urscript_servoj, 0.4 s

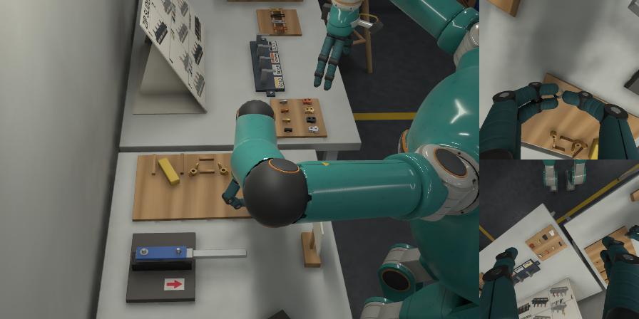R joints 126 50 -50 113 116 -111 10, 368 -53 242, 0 0 -100, 0 100 0, 126, tips 0 -75 146, 12 74 147, -12 74 147. L joints 137 85 -112 127 -80 69 121, 421 237 42, 1 0 -100, 56 83 0, 4, tips 0 13 130, 12 -9 131, -12 -8 131. Torso joints 363. Camera 79 996 971, 32 -65 -69, -88 -47 3
servoj([2.2034, 0.8713, -0.8783, 1.9798, 2.0268, -1.9348, 0.1708]) # right
rq_move(0) # right
set_thumb([0.000, -0.075, 0.146]) # right
set_index([0.012, 0.074, 0.147]) # right
set_middle([-0.012, 0.074, 0.147]) # right
servoj([2.3935, 1.4802, -1.9546, 2.2228, -1.3955, 1.1975, 2.1060]) # left
rq_move(246) # left
set_thumb([0.000, 0.013, 0.130]) # left
set_index([0.012, -0.009, 0.131]) # left
set_middle([-0.012, -0.008, 0.131]) # left
set_torso([0.363])

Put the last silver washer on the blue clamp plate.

servoj([2.4259, 1.5676, -1.9307, 2.1641, -1.3343, 1.2902, 2.0006]) # left
rq_move(255) # left
set_thumb([0.000, 0.010, 0.129]) # left
set_index([0.012, -0.006, 0.129]) # left
set_middle([-0.012, -0.005, 0.129]) # left
